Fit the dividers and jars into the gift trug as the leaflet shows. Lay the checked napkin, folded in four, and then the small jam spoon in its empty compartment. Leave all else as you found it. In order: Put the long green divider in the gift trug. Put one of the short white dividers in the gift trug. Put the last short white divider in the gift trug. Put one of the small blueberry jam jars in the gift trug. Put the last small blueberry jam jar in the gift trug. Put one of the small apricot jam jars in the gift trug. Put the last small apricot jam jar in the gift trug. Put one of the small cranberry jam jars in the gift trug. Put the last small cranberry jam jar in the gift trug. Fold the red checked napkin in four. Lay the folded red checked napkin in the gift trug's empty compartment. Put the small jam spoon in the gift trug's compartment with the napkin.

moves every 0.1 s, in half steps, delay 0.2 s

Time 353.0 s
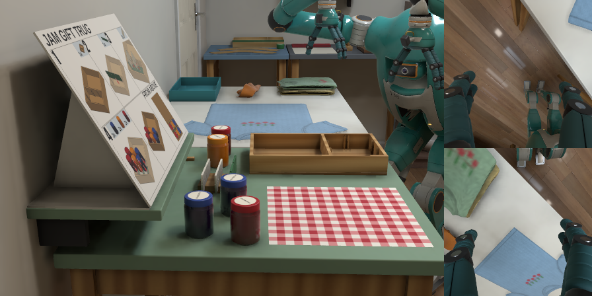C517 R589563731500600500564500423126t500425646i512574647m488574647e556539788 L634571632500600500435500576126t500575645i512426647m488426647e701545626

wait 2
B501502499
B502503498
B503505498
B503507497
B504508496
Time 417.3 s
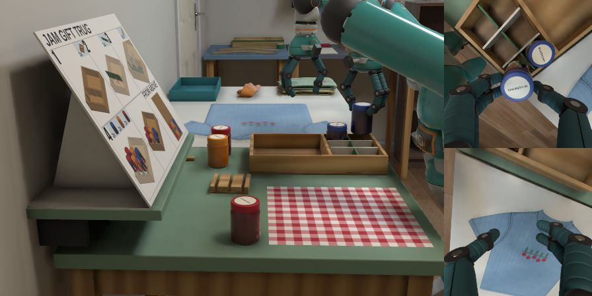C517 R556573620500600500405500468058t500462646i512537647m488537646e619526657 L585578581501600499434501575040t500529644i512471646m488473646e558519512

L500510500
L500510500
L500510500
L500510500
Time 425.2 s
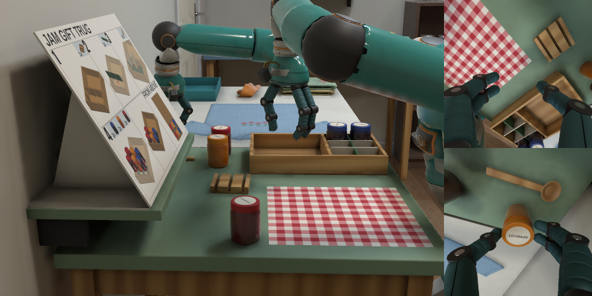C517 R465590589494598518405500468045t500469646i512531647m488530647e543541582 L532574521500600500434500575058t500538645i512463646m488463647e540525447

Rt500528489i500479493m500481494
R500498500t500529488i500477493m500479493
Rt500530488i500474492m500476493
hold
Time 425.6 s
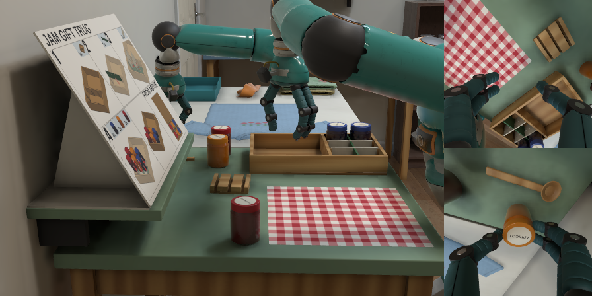C517 R465590589494598518405500468040t500472645i512529646m488528646e543541581 L532574521500600500434500575058t500538645i512463646m488463647e540525447

hold
hold
R497492498508500507500 L493500496
R497488498515500513500 L484500491
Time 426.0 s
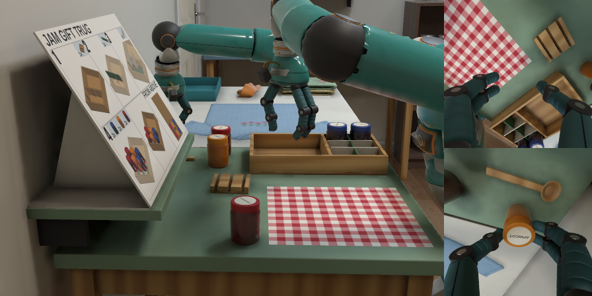C517 R465590589494598518405500468039t500472645i512529646m488528646e543541581 L532574521500600500434500575058t500538645i512463646m488463647e540525447

R502488501517500514500e508490567 L480500491
R503486499517500514500 L482498492
R502482497516500516500 L479498488
R513472494519504520500 L459500479
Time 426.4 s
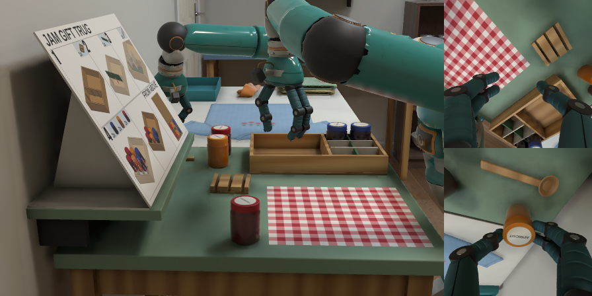C517 R464587589484594530406495467039t500472645i512529646m488528646e544540594 L529574519500600500434500575058t500538645i512463646m488463647e541525446

R525454489521510524500 L436498470
R546440480518514522500 L437498469
R565434475512516519500 L454498476502500501500
R582438469504518516500e519460532 L475498488
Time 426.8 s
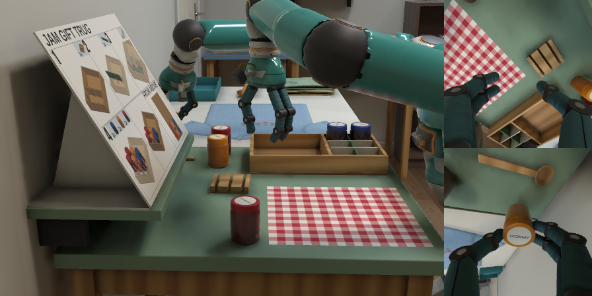C517 R470579587472585545405484472039t500472645i512529646m488528646e547535603 L517573514500600500434500575058t500538645i512463646m488463647e541527444

R595452467499520513500e525448526 Le500494500
R603472465495522509500e528438520
R607486462493522505500e528434511
R610496461490520501500e530436508
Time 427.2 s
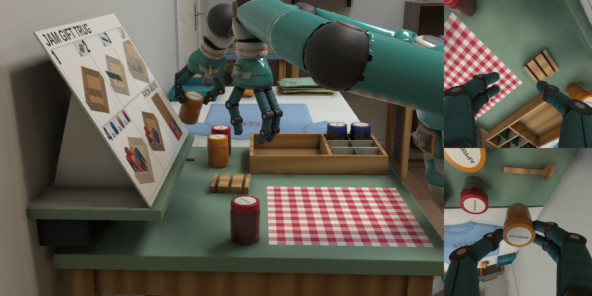C517 R486569581469581550405474483039t500472645i512529646m488528646e551528608 L514573512500600500434500575058t500538645i512463646m488463647e541527443

R607498462488520498500e530438504
R607500462484520496500e525456505
R608498460482520495500e520472509 L500500500
R607500462482520492500e515484511
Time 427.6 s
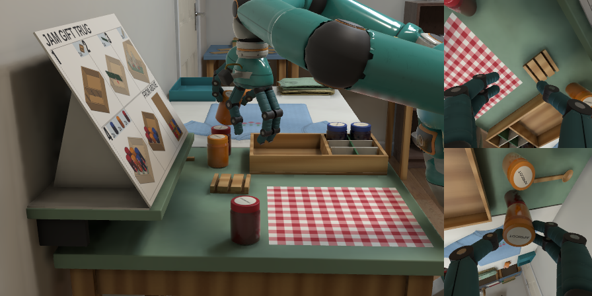C517 R510568573475584548404472499039t500472645i512529646m488528646e557514611 L514573512500600500434499575058t500538645i512463646m488463647e541527443

R608498460480522491500e513486510
R609498463478524490500e515486511
R607498469479524488500e518484513
R609502487482520487500e522492526
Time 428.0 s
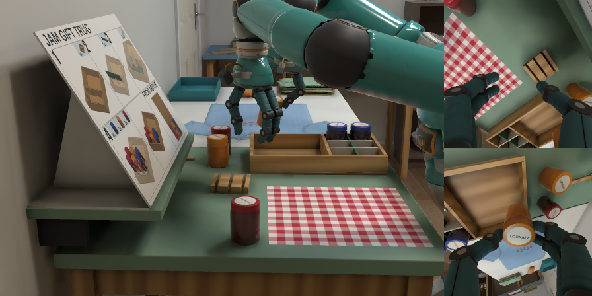C517 R533568565485591539404477517039t500472645i512529646m488528646e561509613 L514573512500600500434499575058t500538645i512463646m488463647e541526443

R611508504482518487500e524506543
R599520516482518487500
R585528521483520486500
R563528518486516488500
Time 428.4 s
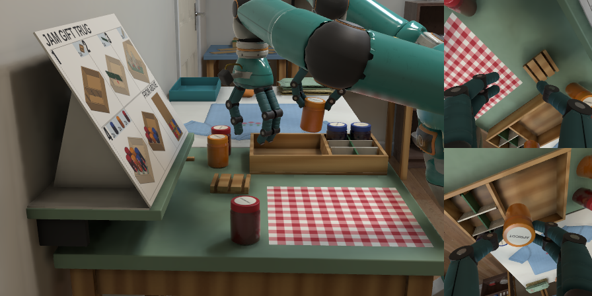C517 R557570563497596528407487534039t500472645i512529646m488528646e566508619 L514573512500600501434499575058t500538645i512463646m488463647e541527443

R544522511490510490500
R523510504492506493500
hold
R500500500
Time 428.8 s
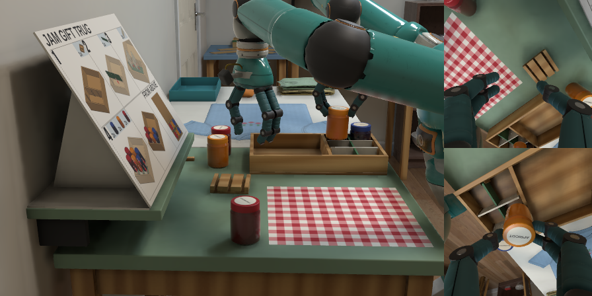C517 R570576566506598519410497544039t500472645i512529646m488528646e571511628 L514573512500600500434499575058t500538645i512463646m488463647e541527443

hold
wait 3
L500502500
hold
hold
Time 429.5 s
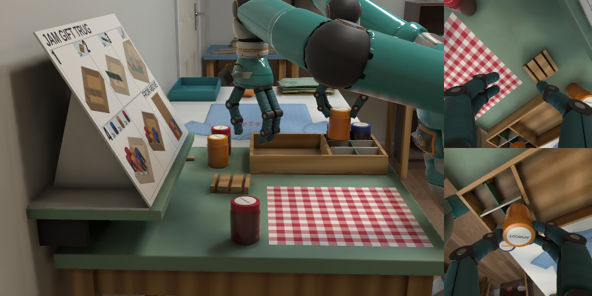C517 R570576566507598517410498545039t500472645i512529646m488528646e572512630 L514573512500600500434499575058t500538645i512463646m488463647e541527443

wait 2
R502502501503500499500
R502506501
R503510499
R501510498
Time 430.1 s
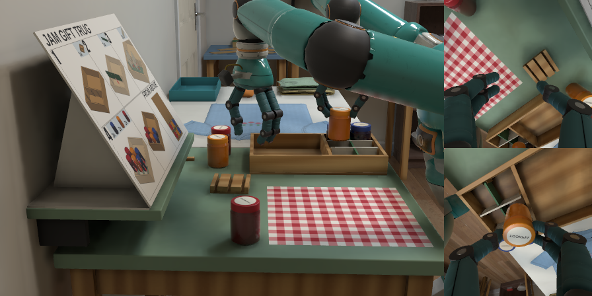C517 R570576566507598518410498544039t500472645i512529646m488528646e571512629 L514573512500600500434499575058t500538645i512463646m488463647e541527443

R500510500t500529489m500476492
R500510500
R500510500
R500510500
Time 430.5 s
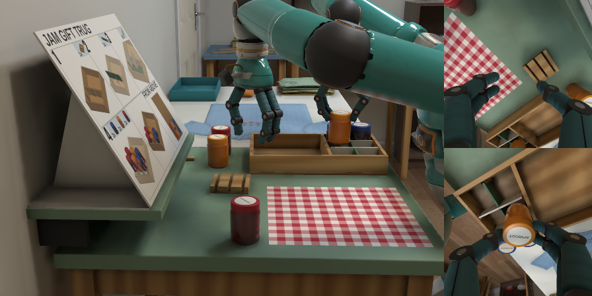C517 R570578566507598519410498545039t500472645i512529646m488528646e570513629 L514574512500600500434499575058t500538645i512463646m488463647e541527443

R500510500
R500510500
R500510500
R500510500
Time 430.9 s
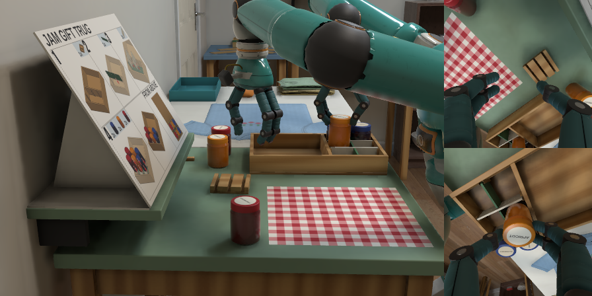C517 R570581566507598519410498544039t500472645i512529646m488528646e569514629 L514574512500600500434499575058t500538645i512463646m488463647e541527443

R500508500
R500508500
R501510498
R501510498
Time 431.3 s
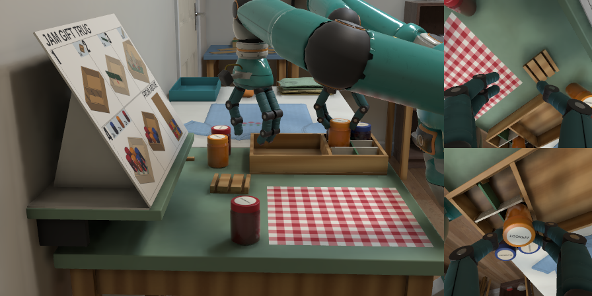C517 R570583566507598519410498545039t500472645i512529646m488528646e569515629 L514574512500600500434499575058t500538645i512463646m488463647e541527443

R500510500
R500510500
R500510500
R500510500
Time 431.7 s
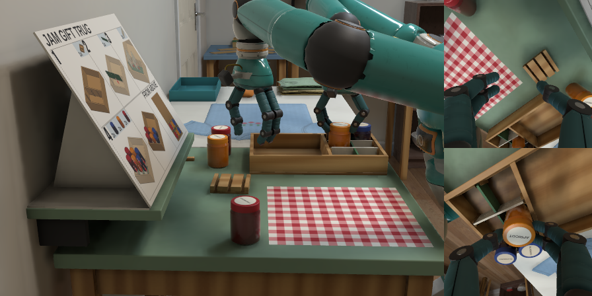C517 R570585566507598519410498544039t500472645i512529646m488528646e568516628 L514574512500600500434499575058t500538645i512463646m488463647e541527443

R500510500
R500508500
R500508500
R500508500
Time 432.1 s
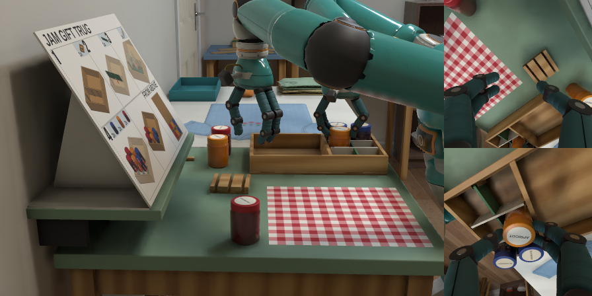C517 R570588566507598519410498544039t500472645i512529646m488528646e567518628 L514574512500600500434499575058t500538645i512463646m488463647e541527443

hold
hold
R500500500
hold
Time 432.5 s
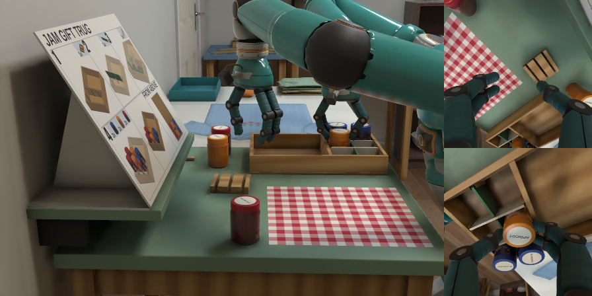C517 R570589566507598519410498545039t500472645i512529646m488528646e566518628 L514573512500600500434499575058t500538645i512463646m488463647e541527443

R500500500
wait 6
Rt500515496i500487497m500487497
Rt500501500i500499500m500499500
Rt500499500i500501500m500501500
Rt500498500i500503500m500503500
Rt500497500i500503500m500503500
Rt500497500i500503500m500503500
Rt500497500m500503500
hold
Rt500498500m500502500
hold
R500492500 L498502511500502500500
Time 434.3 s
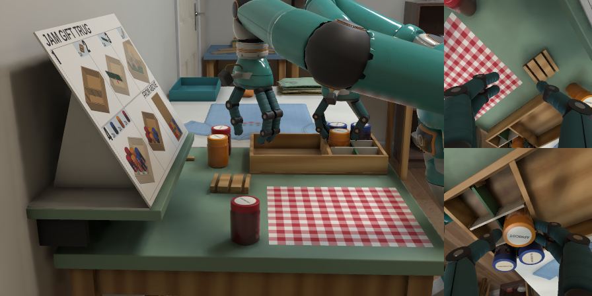C517 R570589566507598519410498545051t500466645i512534647m488533647e566518628 L514573512500600500434499575058t500538645i512463646m488463647e541527443

R500478500 L492504530497506501500
R496466511497500501500t500497500i500503500m500503500 L485508554495512504500
R491464532495500501500 L478512575496516507500
R482468559492498502500 L475516592495518509500
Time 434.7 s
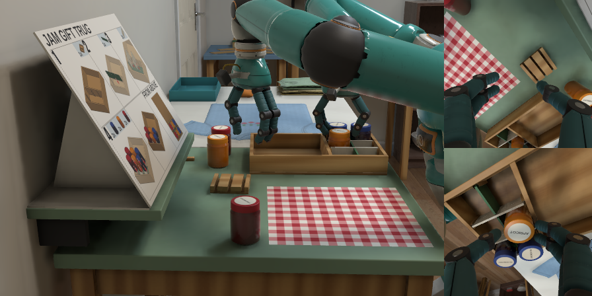C517 R570586566507598519410498544052t500465645i512534647m488534647e567517628 L513574516499600499437500577058t500538645i512463646m488463647e540527446

R469474586489498503500 L472518601494522510500
R463478605488500505500 L470518605494524510500
R463480613488500505500 L470516605494522510500
R463480608488500505500 L473516600496522511500
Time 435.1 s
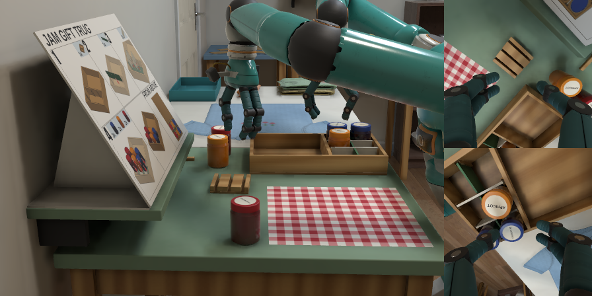C517 R565579581505599511410500544057t500462645i512537647m488537647e582519642 L507578536493600496449500586058t500538645i512463646m488463647e538528466

R465480602490500506500 L475516592496520511500
R473484584493500505500 L478512575497516510500
R480490560495498504500 L483510555499512506500
R486494536 L488506532500508504500
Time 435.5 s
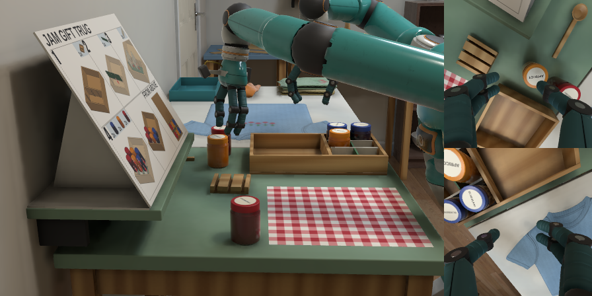C517 R558575603501600502410500544057t500462645i512537647m488537647e605526655 L501581557485599493463501593058t500538645i512463646m488463647e542530492

R494496515500500500500 L495502513
hold
hold
hold
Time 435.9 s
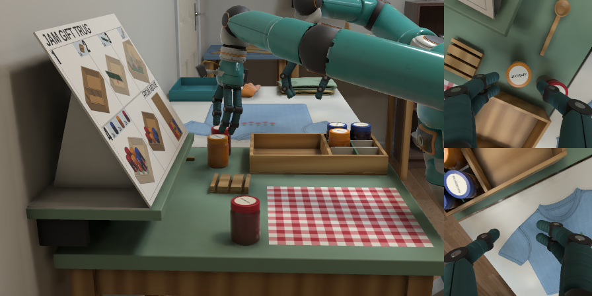C517 R555574610500600500410500544057t500462645i512537647m488537647e612527657 L499582563483598493467501595058t500538645i512463646m488463647e547532503

hold
L498516499502502501500
L495530497
L495532497
L496528500
